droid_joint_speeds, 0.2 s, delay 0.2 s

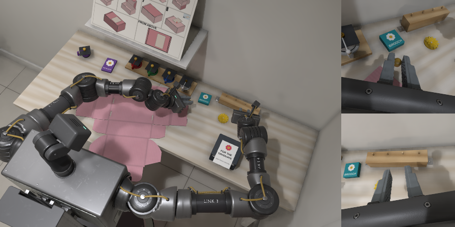R joints 94 73 -93 102 -43 -15 -75, 636 -484 917, 76 10 -64, 13 -99 0, 24. L joints 76 -8 -80 74 -40 -42 -81, 622 -230 869, 61 -55 -57, -68 -74 0, 14. Torso joints 606. Camera -146 -412 2138, 46 16 -87, 38 -93 3

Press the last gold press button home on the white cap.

[0.00, 0.00, 0.00, 0.00, 0.01, 0.01, 0.00, 0.78, 0.09, -0.02, 0.01, -0.49, 0.11, 0.20, -0.11, 1.00, 0.000]
